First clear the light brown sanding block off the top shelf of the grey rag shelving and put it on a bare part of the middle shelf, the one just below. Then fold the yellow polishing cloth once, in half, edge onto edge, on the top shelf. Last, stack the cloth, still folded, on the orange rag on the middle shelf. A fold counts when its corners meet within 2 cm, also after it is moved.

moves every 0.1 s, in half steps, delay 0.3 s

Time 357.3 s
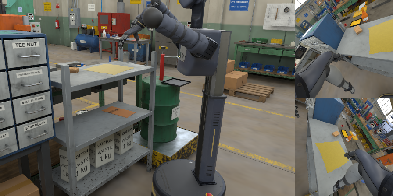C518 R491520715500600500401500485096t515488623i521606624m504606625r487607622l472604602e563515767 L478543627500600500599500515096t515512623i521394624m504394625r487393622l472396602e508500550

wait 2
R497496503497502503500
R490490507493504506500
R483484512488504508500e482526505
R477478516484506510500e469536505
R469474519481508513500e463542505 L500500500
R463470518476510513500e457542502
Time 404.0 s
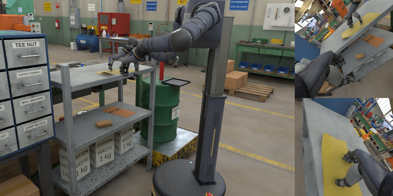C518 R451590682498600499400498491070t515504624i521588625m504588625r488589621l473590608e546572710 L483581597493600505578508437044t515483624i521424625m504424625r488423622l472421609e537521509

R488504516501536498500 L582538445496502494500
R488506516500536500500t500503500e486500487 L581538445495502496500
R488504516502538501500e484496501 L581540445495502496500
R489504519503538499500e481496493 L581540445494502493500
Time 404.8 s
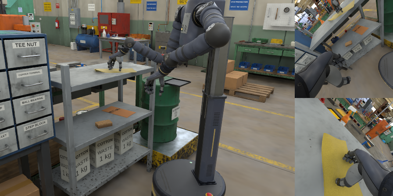C518 R446590689498600501410498544068t515505624i521588625m504589625r488589621l473590608e541573700 L519598572501600498576498435044t515483624i521424625m504424625r488423622l472421609e570513495

R488506516500536500500e472490498 L580538446496500494500
R489506519501538498500e470490493 L573536452495500496500
R487506518499538497500e468488494 L560530460495502496500
R485506517500538500500e468486498 L533516476
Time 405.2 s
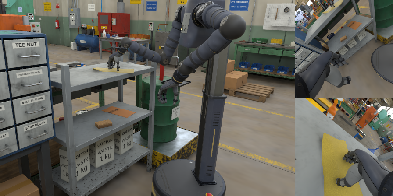C518 R444589692498600501425498566068t514505624i521588625m504589626r488589621l473590608e536571699 L538607559505600496575493434044t515483624i521424625m504424625r488423622l472421609e583505493

R487506518500538500500e471488491
R487506518500538500500m500501500e472490480 L499500502
R488506516500536500500
R495506511501522498500t502501500
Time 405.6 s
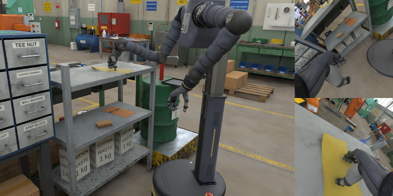C518 R441589695499600502446498584068t515506625i521588625m504589626r488589621l473590608e529568699 L548612551507600493574490434044t515483624i521424625m504424625r488423622l472421609e588501493

Rt501502500i500498500m500499500r500494500l500495501
R499506502500502500500t501506500i500496500m500497500
Rt501510500i500494500m500496500 L499500502
Rt501508500i500496500r500497500l500498500
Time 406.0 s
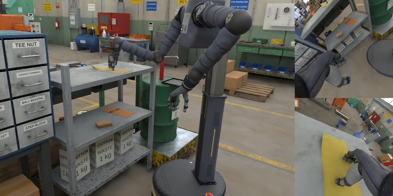C518 R439589698500600502464498593068t514505625i521588625m504589625r488588621l473590608e523566695 L548612551507599493574490434044t515483624i521424625m504424625r488423622l472421609e588501493

Rm500496500r500497500l500496500
Ri500498500m500496500r500495500l500495500
R501506503t500502500m500496500
Rr500497500l500498500
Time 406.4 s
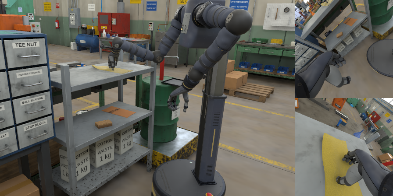C518 R439589698499600502464498593059t515511625i521582625m504586625r488582621l473584609e523566695 L548612552507599493574490434044t515483624i521424625m504424625r488423622l472421609e588501493

Rr500498500l500498500
R501494503t500501500m500498500
R501472503
R510454498500494500500t500505500i500497500m500497500r500498500l500499500
R528452487498482499500t501510499i500494500m500496500l500499500
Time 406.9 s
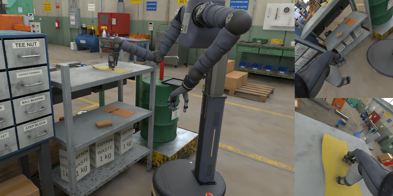C518 R439589698499600501464498593056t515511625i521581625m504583625r488577621l473579609e523566695 L548612552507599493574490434044t515483624i521424625m504424625r488423622l472421609e588501493

R552468473495470496500t500501500i500499500m500499500r499500500l499500500
R569486466494458495500t500504500i500497500m500498500r500502500l500501500
R577498463494452495500t500499500i500499500m500498500r500502500e567522535
R579502462494452495500i500499500
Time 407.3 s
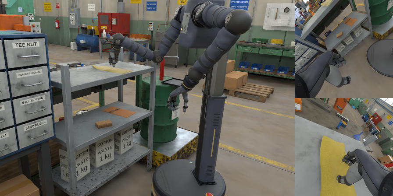C518 R442582697500600501458499591047t515516624i521578625m504579625r488575621l473578609e524566696 L548612552508599493574490434044t515483624i521424625m504424625r488423622l472421609e588501493

R577502461494452495500
R572502463494454495500
R552502473495466496500
R524502487
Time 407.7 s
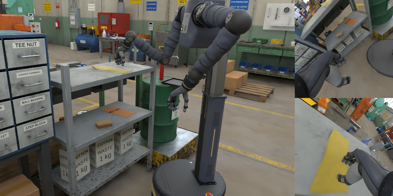C518 R458580688503600497431504572044t515518624i521576625m504577625r488577621l473578609e537571702 L548612552507599493574490434044t515483624i521424625m504424625r488423622l472421609e588501493

hold
hold
hold
hold
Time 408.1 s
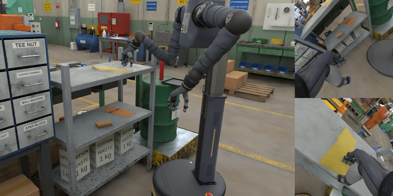C518 R470580682507600496415508553044t515517624i521576625m504576625r488577621l473579609e547572706 L548612552507599493574490434044t515483624i521424625m504424625r488423622l472421609e588501493

R505524498
R509548495
R506546496
R503530499500498500500
